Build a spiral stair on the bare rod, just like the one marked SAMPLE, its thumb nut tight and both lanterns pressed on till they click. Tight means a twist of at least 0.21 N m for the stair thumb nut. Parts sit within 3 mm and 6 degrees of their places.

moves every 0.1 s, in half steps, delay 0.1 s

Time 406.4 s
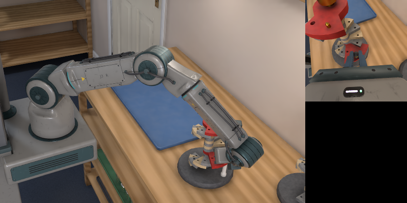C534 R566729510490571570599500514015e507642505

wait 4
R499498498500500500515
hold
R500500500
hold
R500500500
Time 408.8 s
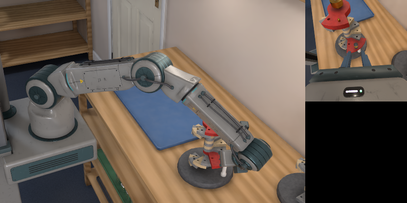C534 R568721499490571570599500514030e506644499

R502444499
R500418496
R499404494
R500398493
R502398499
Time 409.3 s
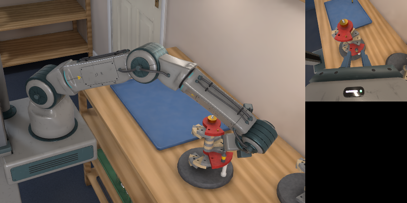C534 R568703498490571570599500513030e503637500

R499408522
R493424548
R489454578
R487482595e481448559
R487496602
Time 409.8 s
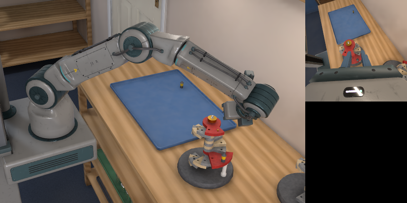C534 R567684510490571570599500513030e497625506

R486498605
R486496605
R486498605
R489502605
R490504603
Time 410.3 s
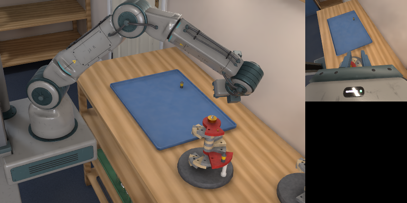C534 R563684538490571570599500514030e491613521

R487508602
R484512601
R483516602
R483520599
R483524599
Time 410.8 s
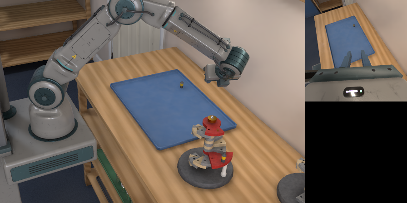C534 R559687565490571570599500514030e487608532

R485528599
R483532599
R481536596
R482542593
R482548593
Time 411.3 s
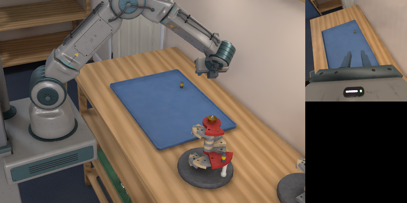C534 R555695592490571570599500514030e486608542

R485548594
R484548592
R484550590
R485554587
R485554587
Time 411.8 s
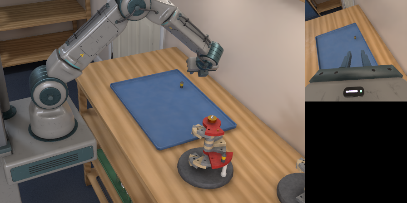C534 R550709617490571570599500514030e490614553

R483554588
R482552589e511536551
R482550589
R482548589
R482550586
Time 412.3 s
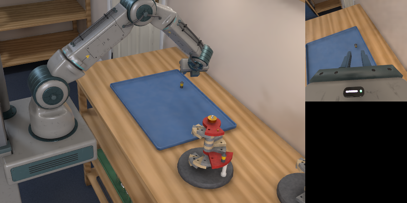C534 R546723641490571570599501514030e493623566

R485550582
R485550575
R490554552
R494558526
R499556510
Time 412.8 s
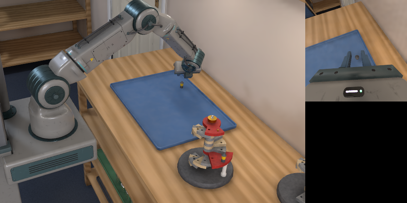C534 R542738659490571570599500514030e496636578

R500552504
R502540499
R502524499
R500512500
R500508500
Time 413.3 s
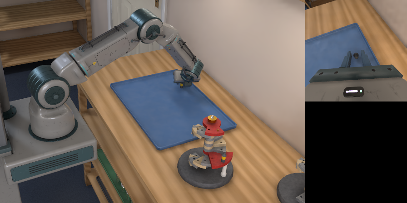C534 R542748660490571570599500514030e500645579

hold
R499502498
hold
R498500501
hold
hold
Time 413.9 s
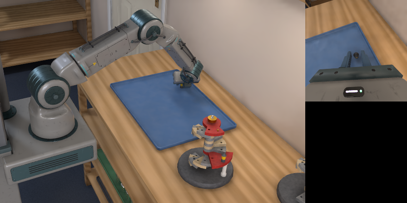C534 R542749660490571570599500514030e500646579

R500504500500500500497
R499508498500500500490
R500510500500500500496
R500508500
hold
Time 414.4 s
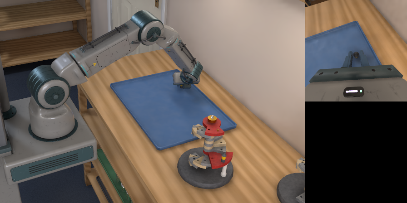C534 R542751660490571570599500514023e500647579

R500502500
R500500500500500500477
hold
hold
hold
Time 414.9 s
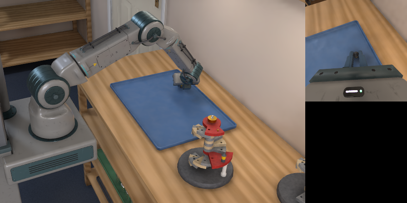C534 R542751660490571570599500514015e500647579

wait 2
R500476500
R501448497
R501428486
R502420471
R508426445
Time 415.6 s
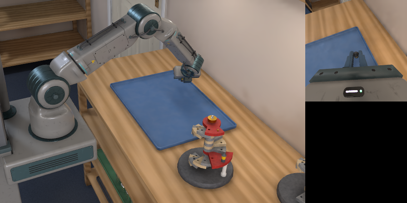C534 R542740658491571570599500513015e498640578

R514436423
R516444410e488446454
R515448409
R512446408
R512444408
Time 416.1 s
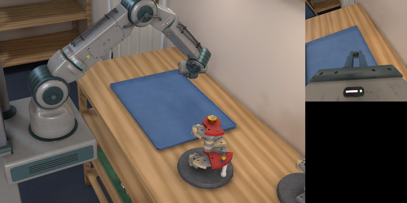C534 R546723637491571570599500513015e494624566

R511444411
R513446414
R515446413
R516444410
R517444412
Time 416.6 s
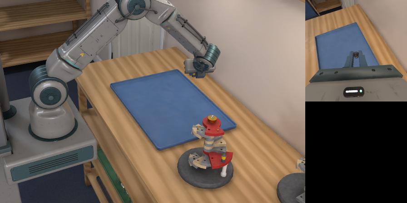C534 R549708613491571570599500513015e489613554

R515446413
R514448411
R512448408
R511450406
R511452406
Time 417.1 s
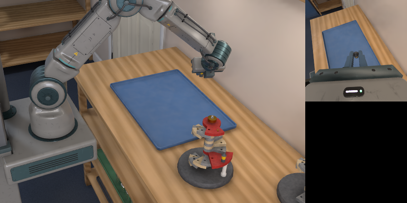C534 R553694588491571570599500513015e485607543

R513456405
R513462402
R512468401
R511470399
R508476397
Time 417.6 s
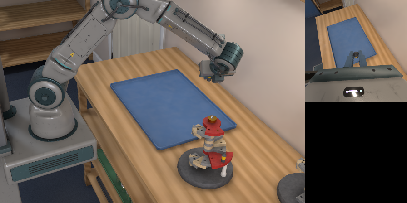C534 R556683562490571570599500513015e483605533

R507484395
R505492396
R505496396
R505500396
R505502396
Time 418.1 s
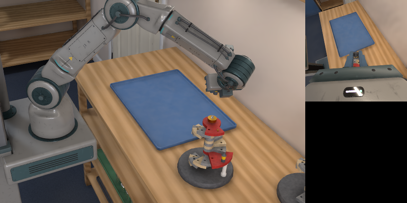C534 R557680534490571570599500514015e486608522

R503508401
R503514413
R503528445
R501536478
R502530499
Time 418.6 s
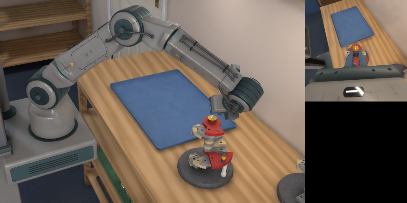C534 R558684513490571570599500514015e491615511

R501520502
R500512500
R498508501
hold
hold
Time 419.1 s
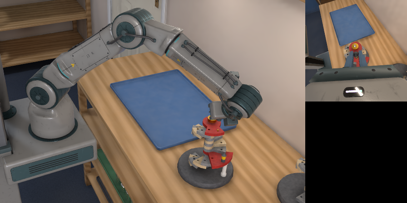C534 R558689513490571570599500514015e492617511

hold
R502506499
R502514499
R501522502
R499526503
R499524503
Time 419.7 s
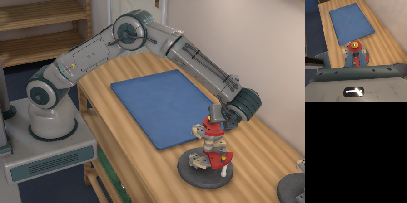C534 R559692513490571570599500514015e493618510

R500520500
R502514499
R502510499
hold
R500502500
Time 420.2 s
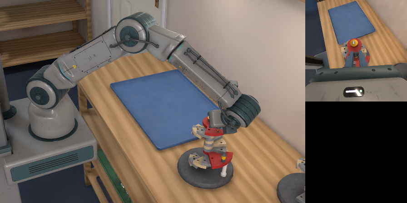C534 R559696513490571570599500514015e494620510

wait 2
R500502500
R497504499
R497506499
R500506500
R500508500
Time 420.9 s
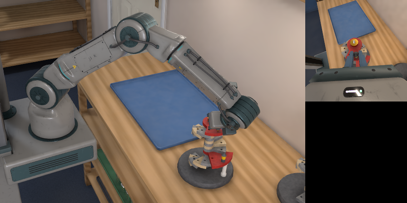C534 R558697513490571570599500514015e495620510

R500510500
R500508500
R500506500
hold
R500502500
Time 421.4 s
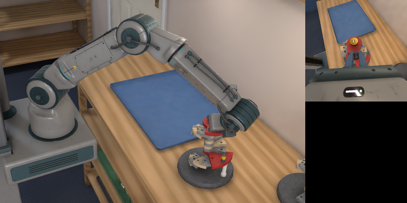C534 R559699513490571570599500514015e495621510

R499502498
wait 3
R499504498
hold
R499506498
R499508498
R499510498
R499512498
R499514498
hold
R499516498
hold
hold
R497516499
hold
hold
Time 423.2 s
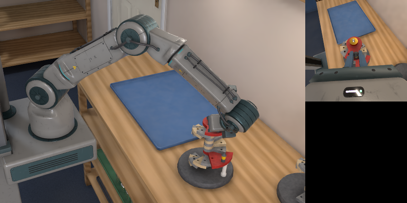C534 R559700513491570571599499513015e495621509

R497512499
R499508498
R499506498
R499502498
R499500498
hold
R497498499
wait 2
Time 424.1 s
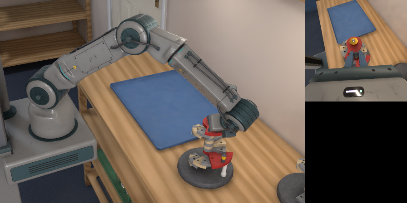C534 R559699513491571570599500513015e495620510

R497496499
hold
hold
R499498498
R499500498501500502517
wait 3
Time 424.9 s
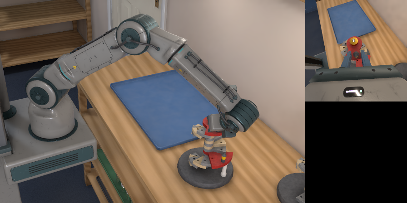C534 R558699513490571570599500513032e495621509

R499500498
R500494488
R503486477
R505480465
R506476455500500500508
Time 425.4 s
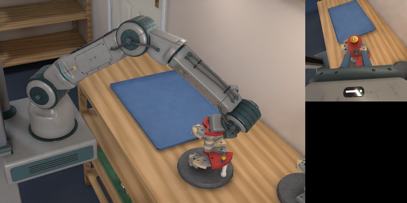C534 R559697509490571570599501513032e495621508

R509474444
R511474434500500500516
R508476426
R507478424500500500507
R507482440
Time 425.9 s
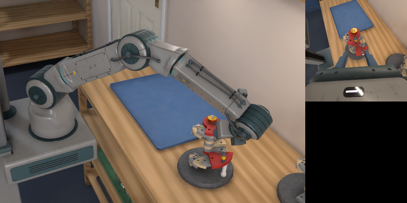C534 R561691492490571570599501513060e497627500

R508488461
R505492481
R503496489
hold
hold
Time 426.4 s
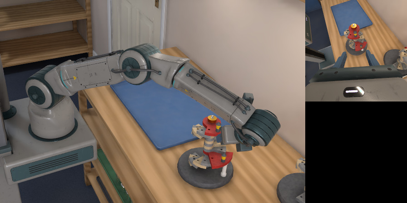C534 R563688484490571570599501513060e498634493

hold
hold
hold
hold
R500500500
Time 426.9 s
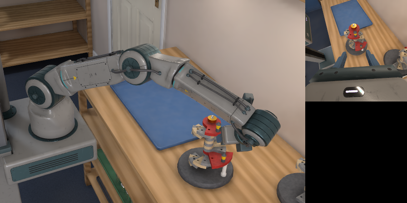C534 R563688484490571570599501513060e498635493

hold
hold
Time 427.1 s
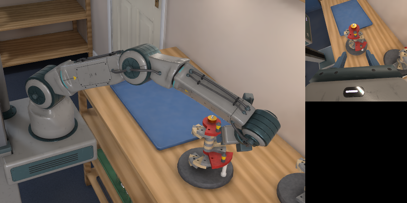C534 R563688484490571570599500514060e498635493

hold
hold
hold
hold
hold
hold
R500500500
done
